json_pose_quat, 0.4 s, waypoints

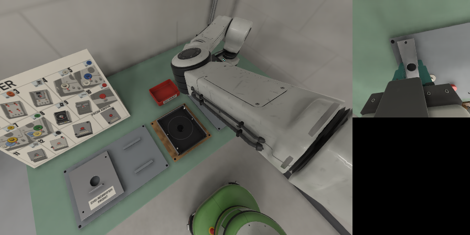R 777 -326 25, 0 0 -100, -100 1 0, 35. Base. Head -34 64. Camera 493 160 542, 36 -25 -90, -57 -82 0
{"arm": {"position": [0.777, -0.326, 0.025], "rotation": [0.001, -0.703, 0.711, -0.001], "gripper": 0.035}, "base": [0.000, 0.000, 0.000], "head": [-0.602, 1.119]}

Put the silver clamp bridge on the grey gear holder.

{"arm": {"position": [0.776, -0.325, 0.022], "rotation": [-0.002, -0.704, 0.710, -0.001], "gripper": 0.028}}
